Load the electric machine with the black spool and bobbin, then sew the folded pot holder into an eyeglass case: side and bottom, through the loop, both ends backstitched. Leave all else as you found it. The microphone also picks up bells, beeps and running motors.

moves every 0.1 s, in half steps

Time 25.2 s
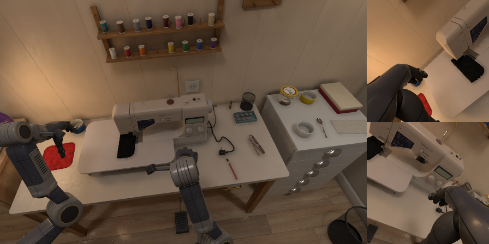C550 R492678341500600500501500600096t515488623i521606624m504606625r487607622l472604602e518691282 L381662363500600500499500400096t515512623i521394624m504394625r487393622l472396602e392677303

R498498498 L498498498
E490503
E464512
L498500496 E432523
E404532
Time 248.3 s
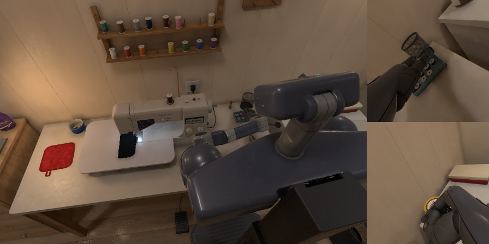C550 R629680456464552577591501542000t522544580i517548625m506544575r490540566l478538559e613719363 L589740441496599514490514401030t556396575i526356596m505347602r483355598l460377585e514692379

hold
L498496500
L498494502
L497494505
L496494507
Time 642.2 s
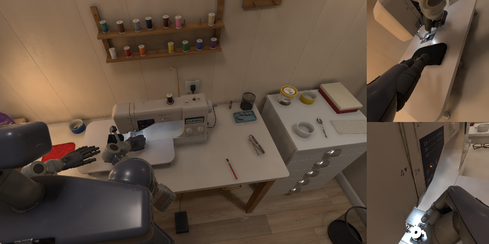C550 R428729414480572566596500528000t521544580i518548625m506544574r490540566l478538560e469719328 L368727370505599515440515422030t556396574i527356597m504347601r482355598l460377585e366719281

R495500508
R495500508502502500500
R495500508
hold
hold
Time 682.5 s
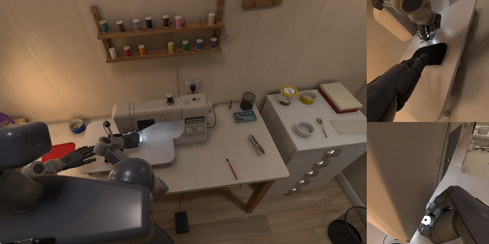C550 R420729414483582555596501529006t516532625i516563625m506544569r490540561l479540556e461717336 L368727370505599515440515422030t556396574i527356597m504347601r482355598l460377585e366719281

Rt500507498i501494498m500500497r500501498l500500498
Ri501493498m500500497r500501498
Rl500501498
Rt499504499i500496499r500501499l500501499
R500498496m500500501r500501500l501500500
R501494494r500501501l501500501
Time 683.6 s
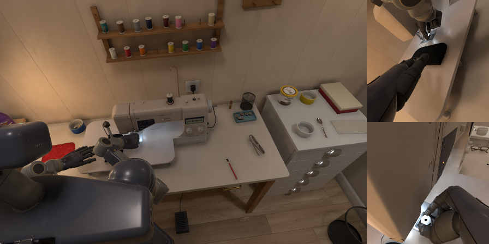C550 R421727412483582555596501529007t515532624i515563625m506544567r490542559l479541554e461717335 L368727370505599515440515422030t556396574i527356597m504347601r482355598l460377585e366719281

R504494486
R504496486
R503496488
R503496492
Re506498503
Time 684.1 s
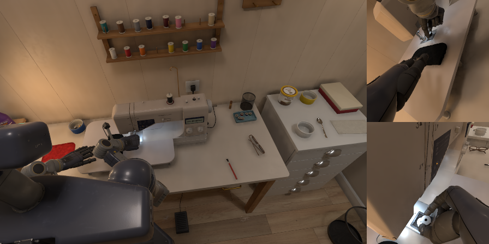C550 R422726409483582555596501529007t515532624i515563625m506544567r490542559l479541554e462718333 L368727370505599515440515422030t556396574i527356597m504347601r482355598l460377585e366719281

hold
hold
R509492487
R521484476
R525480475
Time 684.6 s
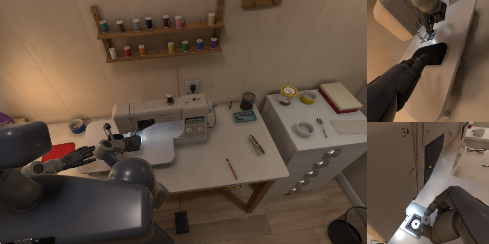C550 R425724406483582555596501529007t515532624i515563625m506544567r490542559l479541554e463718331 L367727370505599515440515422030t556396574i527356597m504347601r482355598l460377585e366719281

R527480477
R526480481500498500500
R528480485
R531478489500496498500
R535476492500496498500
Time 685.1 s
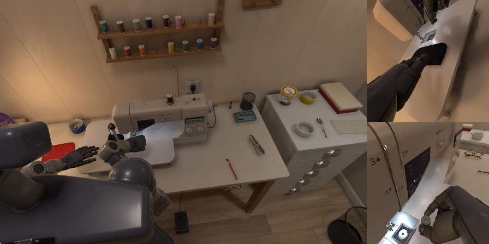C550 R433718403482582554595500531007t515532624i515563625m506544567r490542559l479541554e464720323 L368727370505599515440515422030t556396574i527356597m504347601r482355598l460377585e366719281

R537472492500496500500t501505499r500500501l500500501
R539468492500494500500
R543466493500492500500
R545466493500494500500
R547464493502494500500
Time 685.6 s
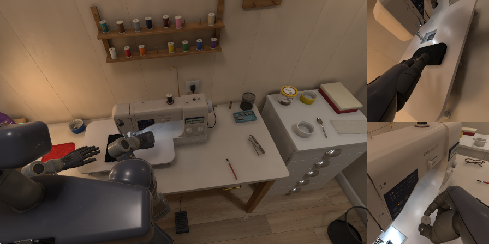C550 R443711401479582553593501536006t516532625i515563625m506544567r490542560l479541555e465721318 L368727370505599515440515422030t556396574i527356597m504347601r482355598l460377585e366719281

R547460495502492500500
R549456495500490500500
R549454497500488500500
R548454501500486500500e525494533
R550450504500486500500
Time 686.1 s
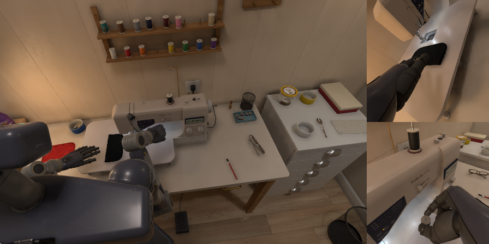C550 R458697401472582550588501547006t516532625i515563625m506544568r490542560l479541555e468720322 L368727370505599515440515422030t556396574i527356597m504347601r482355598l460377585e366719281

R552448504500486500500
R550446506500486500500
R550446506500486498500
R552446506500484500500
R552448506500484500500
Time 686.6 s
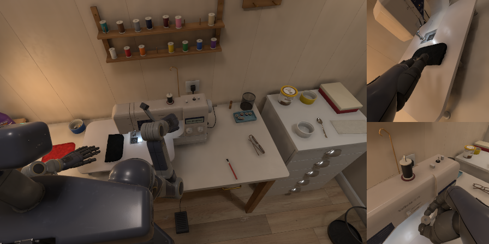C550 R470684403466582546581501558006t516532625i515563625m506544568r490542560l479541555e479714336 L368727370505599515440515422030t556396574i527356597m504347601r482355598l460377585e366719281

R552452506500486500500
R549454508500486500500
R549456513500484500500
R550456520500484500500e545462525
R554456524502486500500e546460521
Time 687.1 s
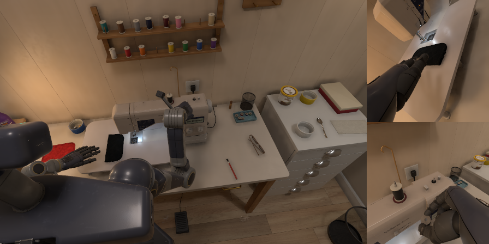C550 R486671407459582539571501571006t516532625i515563625m506544568r490542560l479541555e491704346 L368727370505599515440515422030t556396574i527356597m504347601r482355598l460377585e366719281

R553460528502486500500e544460517
R551464530500486500500e552460506
R545470529500486500500e553460496
R537476528502488500500e543466493
R531482530502488500500e528472499
